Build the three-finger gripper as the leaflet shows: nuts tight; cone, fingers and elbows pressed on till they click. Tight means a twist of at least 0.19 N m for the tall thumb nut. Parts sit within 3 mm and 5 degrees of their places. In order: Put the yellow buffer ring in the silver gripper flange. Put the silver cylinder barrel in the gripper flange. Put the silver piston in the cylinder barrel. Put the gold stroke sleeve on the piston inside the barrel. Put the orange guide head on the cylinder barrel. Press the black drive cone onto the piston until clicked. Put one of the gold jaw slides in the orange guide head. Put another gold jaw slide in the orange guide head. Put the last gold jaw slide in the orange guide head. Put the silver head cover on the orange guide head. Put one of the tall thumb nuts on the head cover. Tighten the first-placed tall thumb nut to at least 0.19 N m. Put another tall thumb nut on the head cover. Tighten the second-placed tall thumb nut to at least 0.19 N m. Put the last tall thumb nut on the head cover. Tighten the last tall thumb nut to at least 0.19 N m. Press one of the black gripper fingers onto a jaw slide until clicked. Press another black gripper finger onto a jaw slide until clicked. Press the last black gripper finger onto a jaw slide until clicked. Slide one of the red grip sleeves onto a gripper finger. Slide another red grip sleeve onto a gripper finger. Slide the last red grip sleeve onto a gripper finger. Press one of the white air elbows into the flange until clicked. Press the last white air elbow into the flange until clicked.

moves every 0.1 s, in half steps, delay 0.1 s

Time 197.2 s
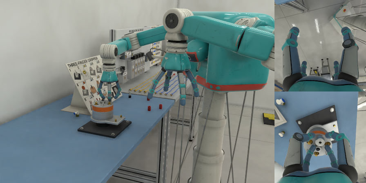C515 R469600579502600500529500404041t500473623i527500623m500527623r472500623e493540646 L529560454500600500477500597126t500573623i573500623m500427623r427500623e588521416

R502496501497382500500
R502496501497380500500
R503496500497380500500
R501496498497382500500
R502498501497382500500
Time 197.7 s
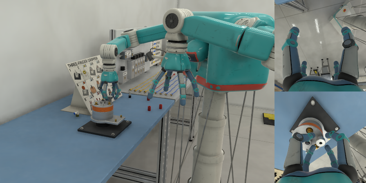C515 R469599579502600500598498482041t500473623i527500623m500527623r472500623e492536646 L529560454500600500477500597126t500573623i573500623m500427623r427500623e588521416

R502496501497382500500
R503496500497382500500
R503496500497380500500
R502496501497408500500
R500496500497454500500
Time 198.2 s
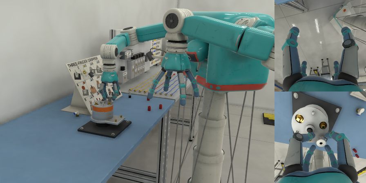C515 R469600579502600501562498578041t500473623i527500623m500527623r472500623e491533646 L529560454500600500477500597126t500573623i573500623m500427623r427500623e588521416

R500496500
hold
hold
Rt500504501i495500500m500494500r506500500
hold
Rt500505500i494500500m500494500r506500500
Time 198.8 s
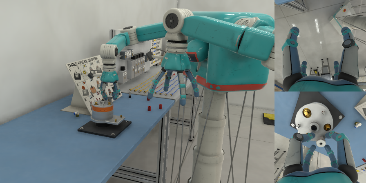C515 R469600579502600500553499585039t500474623i526500623m500526624r473500624e491533646 L529560454500600500477500597126t500573623i573500623m500427623r427500623e588521416

Rt500506500i494500500m500494500r506500500
Rt500506500i494500500m500494500r506500500
Rt500506500i494500500m500494500r506500500
Rt500506499i494500499m500498499r506500499
Rt500506499i499500499m500499499r506500499
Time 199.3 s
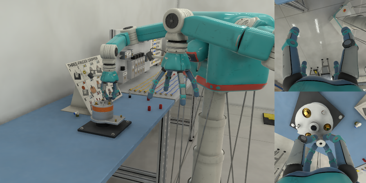C515 R469600579502600500553499585022t500484624i518500624m500519624r483500624e491533646 L529560454500600500477500597126t500573623i573500623m500427623r427500623e588521416

Rt500505498i491500496m500490496r508500496
Rt500513492i477500487m500476487r521500487
Rt500521486i467500477m500466477r531500478
Rt500517490i473500483m500472483r525500484
R502496501500526500500e498496499
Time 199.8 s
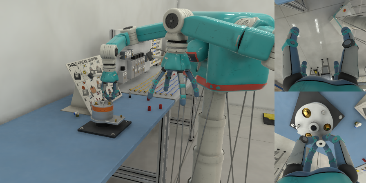C515 R469600579502600500553499585017t500486622i516500623m500517623r485500623e491533646 L529560454500600500477500597126t500573623i573500623m500427623r427500623e588521416

R502496501503574500500
R503494500503608500500
R503496500503618500500
R503496500503620500500t500517489i472500482m500471482r526500483
R503494500503620500500t500520488i469500479m500468479r529500480
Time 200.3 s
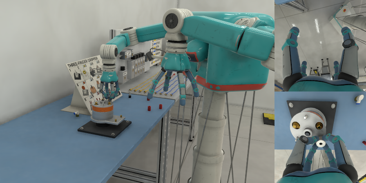C515 R469600579502600500598498521018t500486623i516500623m500517623r485500623e492535647 L529560454500600500477500597126t500573623i573500623m500427623r427500623e588521416

R504496498503620500500t500522485i467500475m500466475r532500476
R503496497503620500500t500523484i465500474m500465474r533500475e503510500
R503494497503622500500
R503494497503620500500
R504494495503620500500
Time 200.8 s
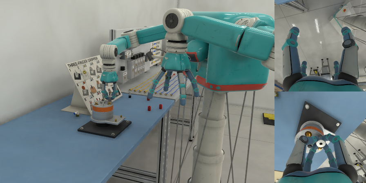C515 R469600580502600501571499429017t500486622i516500623m500516623r486500623e492538647 L529560455500600500477500597126t500573623i573500623m500427623r427500623e588521416

R502494494503620500500
R502494494503620500500
R502494494502620501500
R500494494502622501500
R500494494502620501500e504514495
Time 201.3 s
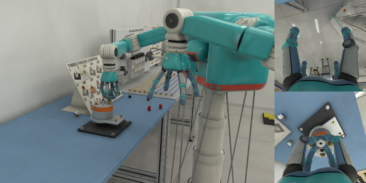C515 R469600580502600501457501410017t500486622i516500623m500516623r486500623e495545647 L529560455500600500477500597126t500573623i573500623m500427623r427500623e588521416

R500494494503620500500
R500494494503620500500
R498494496502620501500
R497494495502620501500
R495494496502622501500
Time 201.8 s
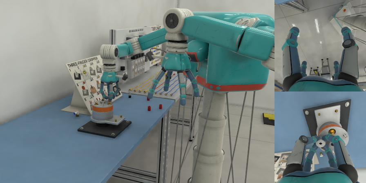C515 R470600580502600501401502487017t500486622i516500623m500516623r486500623e496549646 L529560454500600500477500597126t500573623i573500623m500427623r427500623e588521416

R495494496502622501500
R497494497502620501500e509520492
R496494499502620501500
R496494499502622501500
R496494499503622500500
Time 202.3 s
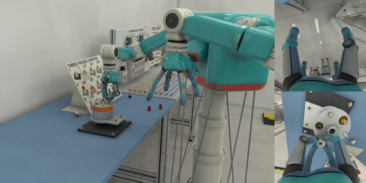C515 R470600579502600501444500583017t500486622i515500623m500516623r485500623e499555644 L529560454500600500477500597126t500573623i573500623m500427623r427500623e588521416

R497494500503594500500
R497494500502548501500
hold
hold
R497494500499498502500t500518489i473501482m501472482r527501482
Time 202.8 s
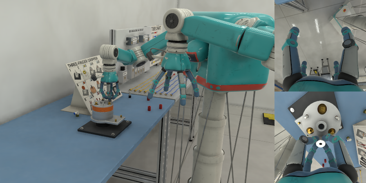C515 R470600579502600501507499600017t500486622i515500623m500516623r485500623e502561641 L529560454500600500477500597126t500573623i573500623m500427623r427500623e588521416

R497494500499494502500t500506497i490500496m500490496r510500496
R497494500500488500500t500499500i501500500m500501500r499500500
R497494500500476500500t500498500i502500500m500502500r498500500
R497496500497440500500t500497499i503500499m500502499r498500499
R500496500497402500500t500496499i504500499m500503499r498500499e484470515
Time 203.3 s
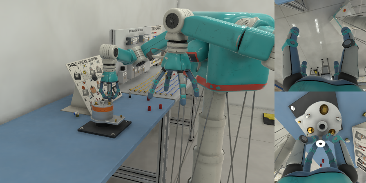C515 R469600579502600501492499600023t500484623i517500623m500520624r482500624e501559642 L529560454500600500477500597126t500573623i573500623m500427623r427500623e588521416

R502496501497384500500t500490500i509500500m500509499r491500499
R502496501497382500500t500491501m500508500r490500499
R503496500497382500500m500505500r493500500
R502496501497380500500i503500500r498500500
R502496501497380500500
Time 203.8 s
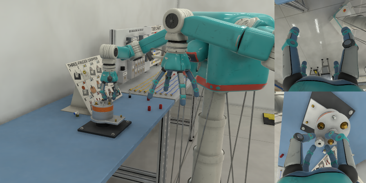C515 R469600579501600501415501552040t500474623i526500623m500527623r472500623e498552645 L529560454500600500477500597126t500573623i573500623m500427623r427500623e588521416

R501496498497382500500
R503496500497382500500
R502496501497382500500
R502496501497382500500
R503496500498382499500
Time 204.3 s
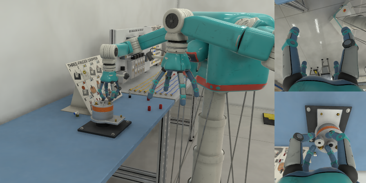C515 R469600579501600500421501439041t500473623i527500623m500527623r473500623e495545646 L529560454500600500477500597126t500573623i573500623m500427623r427500623e588521416

R501496498497380500500e490474499
R500496500497382500500
R502496501497382500500
R503496500497382500500
R502496501497382500500
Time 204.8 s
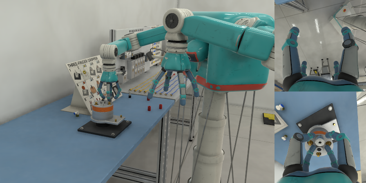C515 R469600579502600500518500402041t500473623i527500623m500527623r473500623e493540646 L529560454500600500477500597126t500573623i573500623m500427623r427500623e588521416

R502496501497382500500
R502496501497380500500
R503496500497380500500
R503496500497382500500
R501496498497382500500
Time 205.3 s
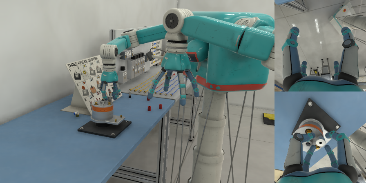C515 R469600579502600500592499461041t500473623i527500623m500527623r473500623e492537647 L529560454500600500477500597126t500573623i573500623m500427623r427500623e588521416

R502496501497382500500
R502496501497382500500
R502496501497380500500e496482499
R500496500497388500500
R500496500497430500500
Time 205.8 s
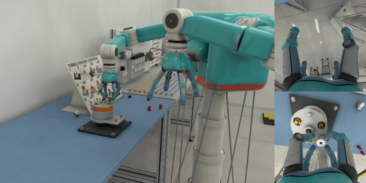C515 R469600579502600501577498564041t500473623i527500623m500527623r473500623e491533646 L529560454500600500477500597126t500573623i573500623m500427623r427500623e588521416

hold
R502496501500496500500
hold
R503496500
Rt500504500i496500500m500496500r504500500
Rt500505500m500495500
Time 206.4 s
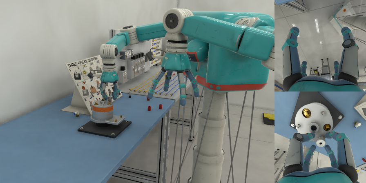C515 R469599579502600500553499585041t500473623i527500623m500527623r473500623e491532646 L529560454500600500477500597126t500573623i573500623m500427623r427500623e588521416

R502498501t500505500i496500500r504500500
Rt500505500i495500500m500495500r505500500
Rt500505500m500495500
Rt500505500i495500500m500495500r505500500
Rt500505500i495500500m500495500r505500500
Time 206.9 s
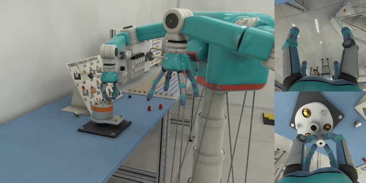C515 R469600579502600500553499585027t500481623i521500623m500521623r479500623e491532646 L529560454500600500477500597126t500573623i573500623m500427623r427500623e588521416

Rt500505500i495500500m500499500r505500500
R501496498500508500500t500499500i499500500r505500500
R503496500500550500500t500502499i498500499m500496498r502500499
R502496501503594500500t500511494i484500492m500482491r514500492
R502496501503616500500t500520489i472500483m500471483r525500483
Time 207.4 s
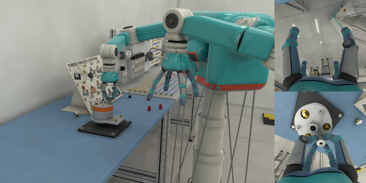C515 R469600579502600500565499576023t500484623i519500624m500520624r484500623e491533646 L529560454500600500477500597126t500573623i573500623m500427623r427500623e588521416

R500496500503618500500t500521487i471500481m500472482r526500482
R501496498503620500500t500519488i473500483m500474484r524500484e501508498
R501494498503620500500r524500484
R503494500503620500500t500520487i471500481m500472482r526500483
R503494497503620500500t500522486i469500478m500469479r529500480
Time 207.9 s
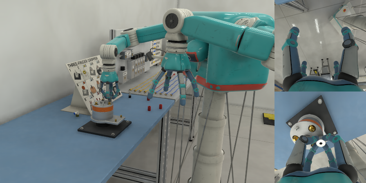C515 R469600580502600500594498467017t500486622i516500623m500516622r486500622e492537647 L529560454500600500477500597126t500573623i573500623m500427623r427500623e588521416

R503494497504620501500t500524484i467500476m500468477r530500478
R503494497503620500500
R503494497502620501500
R503494497502622501500
R501494496503622500500e503510497
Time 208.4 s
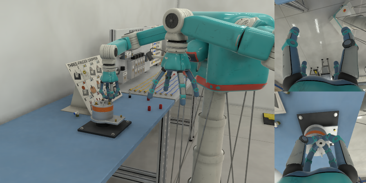C515 R469600580502600501523500403017t500486622i516500623m500516622r486500621e493541647 L529560454500600500477500597126t500573623i573500623m500427623r427500623e588521416

R501494496503620500500
R501494496502620501500
R501494496502620501500
R500494494503620500500
R500494494503620500500
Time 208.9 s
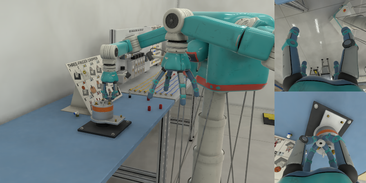C515 R469600580502600501423502436017t500486623i516500623m500516622r486500621e495545647 L529560455500600500477500597126t500573623i573500623m500427623r427500623e588521416

R498494496502620501500
R498494496502620501500
R498494496502620501500
R495494496502622501500e509520492
R497494497502620501500t500524483i468499476r530499478
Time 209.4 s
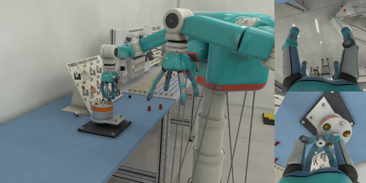C515 R470600580502600501409502541017t500486623i516500622m500516622r486500622e498552645 L529560454500600500477500597126t500573623i573500623m500427623r427500623e588521416

R497494497503620500500i468499476r530499478
R496494499503620500500i468499476r530499478
R496494499502612501500i468499476r530499478
R496494499502572501500i468499476r530499478
R497494500502528501500i468498476r530498478e498500499
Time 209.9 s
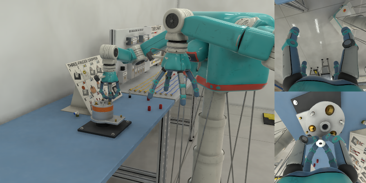C515 R470600579502600500501500600017t500486622i516500622m500516622r486500622e502560642 L530560454500600500477500597126t500573623i573500623m500427623r427500623e588521416

Ri468498476r530498478
Ri468498476m499468477r530498478
Rt500519489i474499484m499475485r524499485
R497494500500498500500t500507497i490499496m500491496r509499496
R497494500500494500500t500499500i501500500m500501500r499500500
R497494500499488502500t500498500i502500500m500502500r498500500
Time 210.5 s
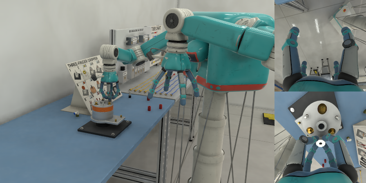C515 R470600579502600501506499600018t500486623i516500623m500516623r485500622e501559642 L529560454500600500477500597126t500573623i573500623m500427623r427500623e588521416

R497496500499476502500t500497499i503500499m500502499r498500499
R500496500499440502500t500496499i504500499m500503499r497500499
R500496500497402500500t500491500i509500500m500509500r491500500
R500496500497384500500t500491501i508500501m500510501r490500501
R502496501498382499500m500506501
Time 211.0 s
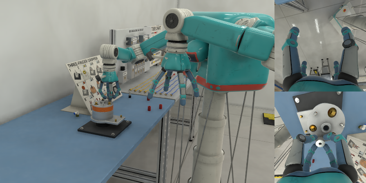C515 R469600579501600500463500593030t500479622i521500622m500522622r479500622e500556644 L529560454500600500477500597126t500573623i573500623m500427623r427500623e588521416

R502496501497382500500m500502500r497500500
R503496500497382500500
R503498500497380500500r501500500e486470507
R503496500497380500500
R502496501497382500500
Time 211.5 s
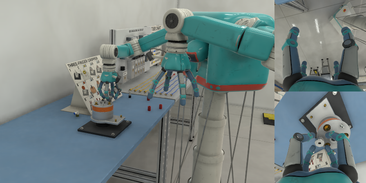C515 R469600579502600500400502510041t500473623i527500623m500528623r472500623e496549645 L529560454500600500477500597126t500573623i573500623m500427623r427500623e588521416

R502496501497382500500
R503496500497382500500
R501496498497382500500
R500496500497382500500
R500496500497382500500
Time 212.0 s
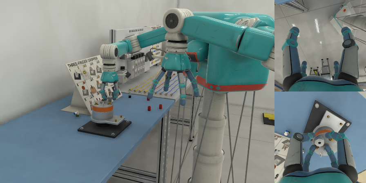C515 R469600579502600500455501411041t500473623i527500623m500528623r473500623e494543646 L529560454500600500477500597126t500573623i573500623m500427623r427500623e588521416

R502498501497380500500
R503496500497380500500
R502496501497382500500
R502496501497382500500e493478499
R502498501497380500500
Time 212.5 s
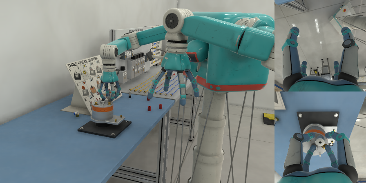C515 R469600579502600500559499419041t500473623i527500623m500528623r473500623e492538647 L529560454500600500477500597126t500573623i573500623m500427623r427500623e588521416

R503496500497382500500
R503496500497382500500
R502496501497380500500
R500496500497382500500
R502496501497382500500
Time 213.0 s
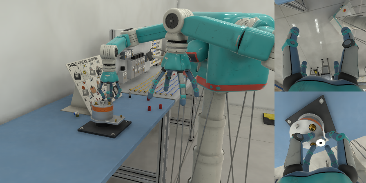C515 R469600579502600501599498516041t500473623i527500623m500528623r473500623e491534646 L529560454500600500477500597126t500573623i573500623m500427623r427500623e588521416

R503496500497380500500
R503496500497390500500
R500496500497430500500
hold
R502498501500496500500
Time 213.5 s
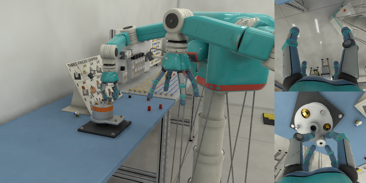C515 R469600579502600501554499584041t500473623i527500623m500528623r473500623e491533646 L529560454500600500477500597126t500573623i573500623m500427623r427500623e588521416

hold
Rt500504500i496500500m500497500r504500500
Rt500505500i495500500m500496500r505500500
Rt500505500i495500500r505500500
Rt500505500i495500500m500496500r505500500
Rt500505500i495500500m500496500r505500500
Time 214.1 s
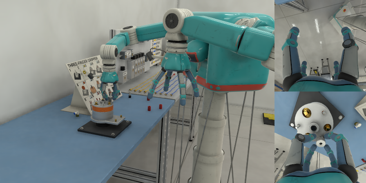C515 R469600579502600501552499585033t500478623i522500623m500524623r477500623e491533646 L529560454500600500477500597126t500573623i573500623m500427623r427500623e588521416

Rt500505500i495500500m500496500r505500500
Rt500505500i495500500m500496500r505500500
Rt500505500i499500500m500496500r505500500
Rt500501500m500496501r505500500
Rt500505497i490500496m500493497r508500496
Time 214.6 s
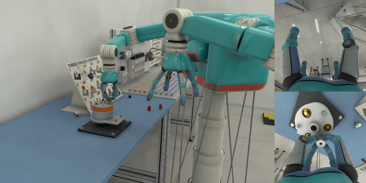C515 R469600579502600501552499585023t500484624i519500624m500520624r484500624e491533646 L529560454500600500477500597126t500573623i573500623m500427623r427500623e588521416

Rt500514492i477500488m500480489r520500488
Rt500519489i472500483m500475484r525500483
R502496501500508500500
R502494501500550500500t500516490r523500485e500496503
R502494501503594500500t500518488i471500480m500472482r526500482
R503494503503616500500t500520487i468500477m500470479r528500480
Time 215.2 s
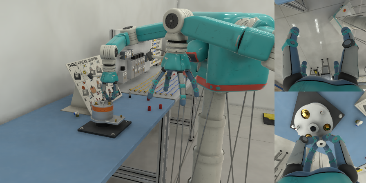C515 R469600579502600500564499577019t500486622i517500623m500518623r486500622e491533646 L529560454500600500477500597126t500573623i573500623m500427623r427500623e588521416

R504494501503620500500t500522485i466500474m500467476r531500477
R504494501503622500500
R506494500503622500500
R506492500503622500500m501467476
R507492498503622500500
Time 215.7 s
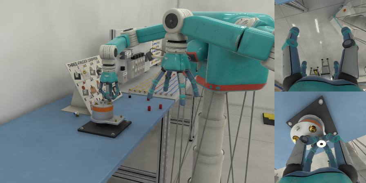C515 R468600580502600501598499479018t500487622i517500623m500518623r486500622e492536646 L529560454500600500477500597126t500573623i573500623m500427623r427500623e588521416

R505492497503620500500e503510500
R507492495503620500500e503510500
R505492494502622501500e504514498
R505492494502622501500e506516500
R504492493500620500500m501467476r529501478e505516497
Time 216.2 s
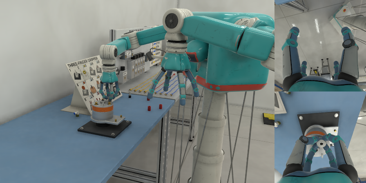C515 R469600580502600501513501401018t500487622i517500623m500518622r487500622e493541647 L529560455500600500477500597126t500573623i573500623m500427623r427500623e588521416

R502492491500622500500m501467475r529501478
R502492491502622501500m501467476r529501478
R501492490502622501500i466501474m502467476r529501478
R498492490502622501500i466501474m502468476r529501478
R497490492502622501500i466501474m502467476r529501478
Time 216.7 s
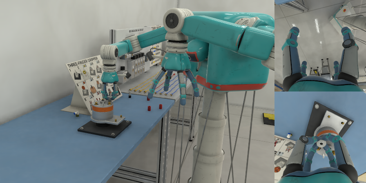C515 R469601580502600501424502435018t500487622i517500623m500518622r486500622e495545647 L529560455500600500477500597126t500573623i573500623m500427623r427500623e588521416

R495490493502622501500i466501474m502467476r529501478
R495492493502622501500i466501474m502468476r529501478e505516494
R494490495502624501500i466501474m502468476r530501478
R493490496502622501500i466501474m502468476r530501478
R493490499502622501500t501521486i466501474m502467476r530501478
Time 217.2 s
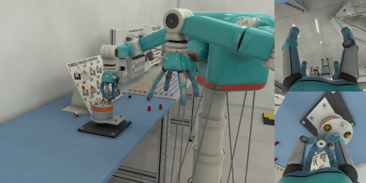C515 R470601579502600501413502550018t500487622i516500623m500518622r485500622e498552645 L529560454500600500477500597126t500573623i573500623m500427623r427500623e588521416

R496490499503622503500i467501475m502469477r531501476
R496490499503624503500t501522485i467501475m502469478r532501476
R497492500502616501500t501522485i468501476m502470478r532501476
R497492500502574501500t501522485i468501476m502470478r532501476e505510494
R497492500502530501500t501522485i468501476m502470478r532501476
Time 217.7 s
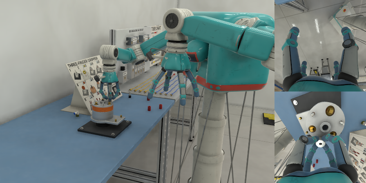C515 R469601579502600500500500600017t500487622i515500622m500517621r485500623e501559642 L529560454500600500477500597126t500573623i573500623m500427623r427500623e588521416

Rt501522485i468501476m502470478r532501476
Rt501522485i468501476m502470478r532501476
Rt500517490i475501484m502476485r526501484
R499492502500500500500t500506497i491500496m501491496r510500496
R499492502500496500500t500499500i501500500m500501500r499500500
R499492502500492500500t500498500i502500500m500502500r498500500
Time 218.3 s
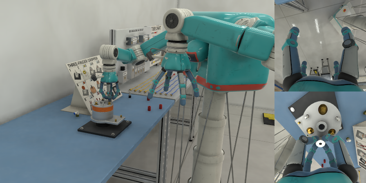C515 R469600579502600500504499600019t500485623i515500623m500517622r484500624e501559642 L529560454500600500477500597126t500573623i573500623m500427623r427500623e588521416

R500494500499480502500t500498499i503500499m500503499r498500499
R500496500499444502500t500497499i504500500m500504500r498500499
R503496500497406500500t500490500i509500501m500509501r491500499
R503496500497390500500i509500501r490500499
R503498500497388500500m500504501r493500500
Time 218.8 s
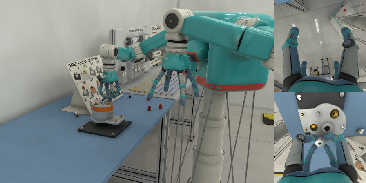C515 R469600579501600500446501584037t500476623i523500623m500525622r475500623e499555644 L529560454500600500477500597126t500573623i573500623m500427623r427500623e588521416

R502498501497388500500r498500500
R500496500497394500500
R502496501500432500500
R503496500
R503498500500496500500m500501500
